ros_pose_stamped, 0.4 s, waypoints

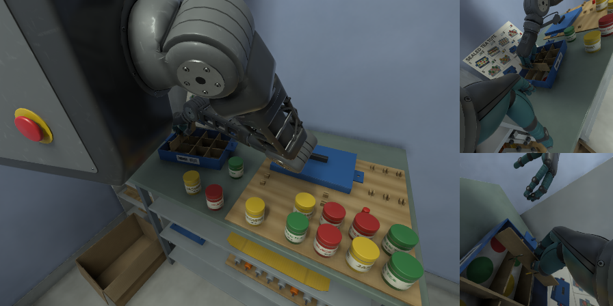R 451 62 80, 42 10 -90, 13 98 17, 0, tips 15 40 124, 22 51 125, 8 52 125, -10 43 56. L 303 246 114, 0 0 -100, -71 71 0, 96, tips 15 12 123, 21 -106 124, 4 -106 125, -13 -107 122. Base. Camera -242 -350 532, 77 23 -59, 26 -97 -5
right_pose: {position: {x: 0.4506, y: 0.0622, z: 0.0801}, orientation: {x: 0.084, y: 0.972, z: 0.069, w: 0.211}}
right_gripper: {position: 0.0000}
right_thumb: {thumb_x: 0.0147, thumb_y: 0.0398, thumb_z: 0.1236}
right_index: {index_x: 0.0221, index_y: 0.0514, index_z: 0.1253}
right_middle: {middle_x: 0.0084, middle_y: 0.0521, middle_z: 0.1248}
right_ring: {ring_x: -0.0101, ring_y: 0.0431, ring_z: 0.0557}
left_pose: {position: {x: 0.3031, y: 0.2461, z: 0.1138}, orientation: {x: -0.383, y: 0.924, z: 0.001, w: 0.000}}
left_gripper: {position: 0.0960}
left_thumb: {thumb_x: 0.0151, thumb_y: 0.0120, thumb_z: 0.1231}
left_index: {index_x: 0.0211, index_y: -0.1057, index_z: 0.1242}
left_middle: {middle_x: 0.0040, middle_y: -0.1062, middle_z: 0.1253}
left_ring: {ring_x: -0.0125, ring_y: -0.1069, ring_z: 0.1215}
base: {forward: 0.0000, left: 0.0000, turn_left: 0.000}

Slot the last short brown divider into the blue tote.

right_pose: {position: {x: 0.4498, y: 0.0629, z: 0.0759}, orientation: {x: 0.084, y: 0.972, z: 0.069, w: 0.211}}
right_thumb: {thumb_x: 0.0206, thumb_y: 0.0687, thumb_z: 0.1096}
right_index: {index_x: 0.0198, index_y: 0.0372, index_z: 0.1187}
right_middle: {middle_x: 0.0052, middle_y: 0.0368, middle_z: 0.1155}
right_ring: {ring_x: -0.0101, ring_y: 0.0430, ring_z: 0.0554}
left_pose: {position: {x: 0.3031, y: 0.2463, z: 0.1137}, orientation: {x: -0.383, y: 0.924, z: 0.001, w: 0.000}}
